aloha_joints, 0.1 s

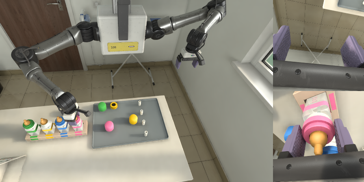R joints 87 57 -105 103 85 -74 -33, 501 -325 135, -1 0 -100, 99 -17 -1, 54. L joints -16 116 26 130 114 -80 48, 355 346 369, 0 0 -100, 0 -100 0, 94. Torso joints 345. Base. Camera 1008 -81 940, -64 14 -76, 15 99 5
[-0.280, 2.024, 0.456, 2.270, 1.997, -1.400, 0.830, 1.00, 1.517, 0.997, -1.828, 1.802, 1.476, -1.288, -0.581, 0.57, 0.345, 0.000, 0.000, 0.000]

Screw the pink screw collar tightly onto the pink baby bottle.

[-0.280, 2.025, 0.456, 2.269, 1.997, -1.400, 0.829, 1.00, 1.490, 1.001, -1.794, 1.805, 1.456, -1.301, -0.072, 0.51, 0.345, 0.000, 0.000, 0.000]
